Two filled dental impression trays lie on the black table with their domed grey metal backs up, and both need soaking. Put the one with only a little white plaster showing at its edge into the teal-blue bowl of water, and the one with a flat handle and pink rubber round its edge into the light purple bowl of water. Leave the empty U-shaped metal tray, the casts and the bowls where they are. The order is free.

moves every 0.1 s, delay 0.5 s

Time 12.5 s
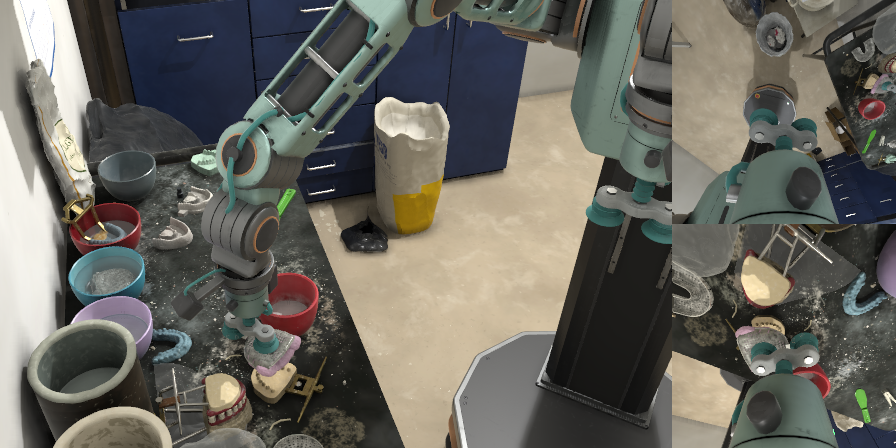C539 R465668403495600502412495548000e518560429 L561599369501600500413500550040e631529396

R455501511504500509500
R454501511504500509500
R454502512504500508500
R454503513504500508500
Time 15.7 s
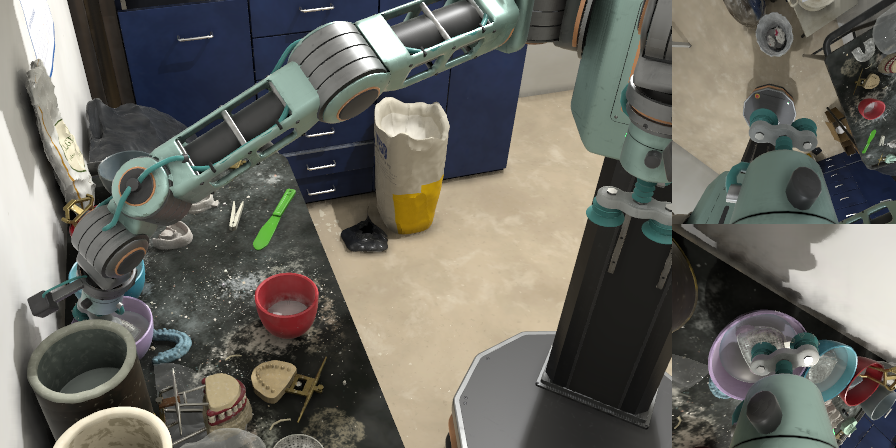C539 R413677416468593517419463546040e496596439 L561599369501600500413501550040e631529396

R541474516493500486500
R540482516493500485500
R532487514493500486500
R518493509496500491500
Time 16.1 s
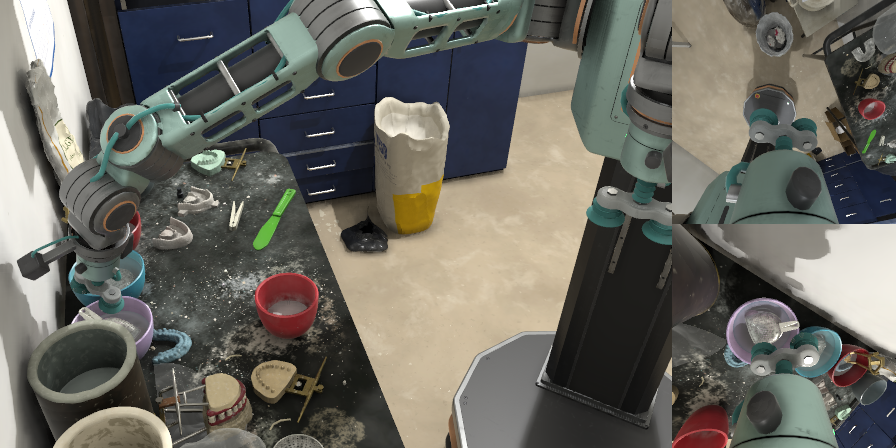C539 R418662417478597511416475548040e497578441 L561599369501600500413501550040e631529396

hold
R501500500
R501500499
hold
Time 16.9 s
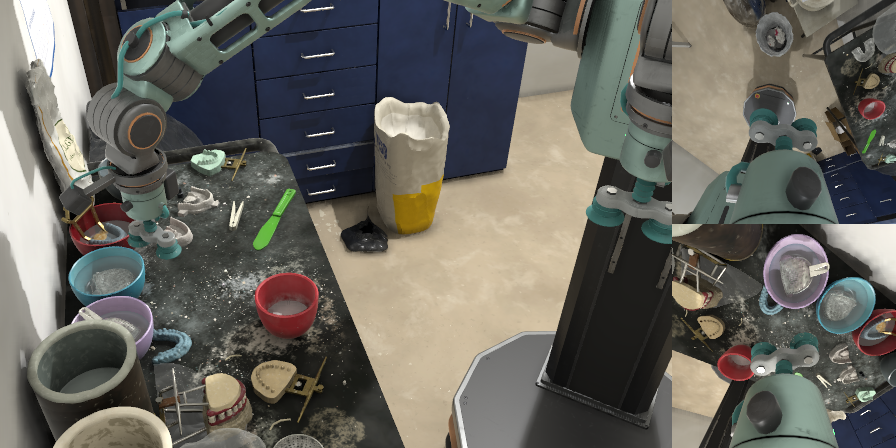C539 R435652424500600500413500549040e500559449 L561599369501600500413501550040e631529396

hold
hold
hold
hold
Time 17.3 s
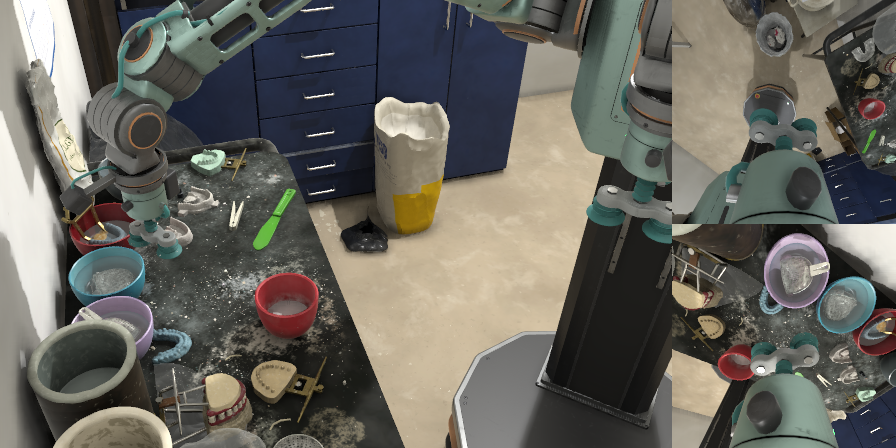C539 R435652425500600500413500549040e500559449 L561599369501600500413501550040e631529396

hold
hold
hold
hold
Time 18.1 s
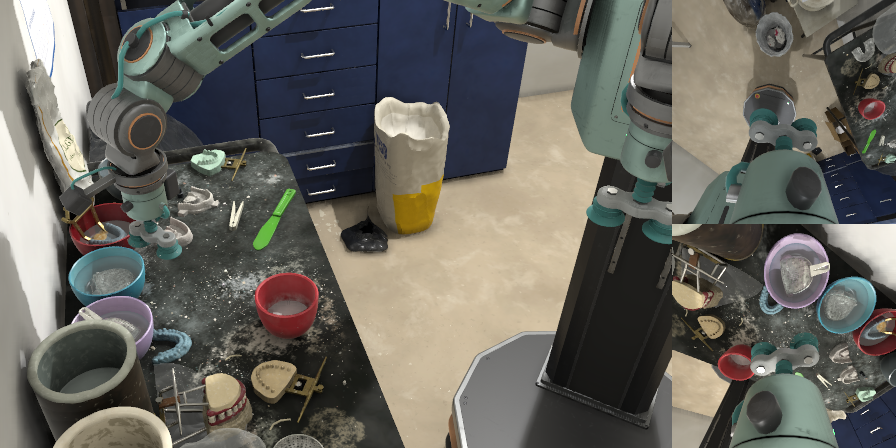C539 R435652425500600500413500549040e500559449 L561599369501600500413501550040e631529396

done
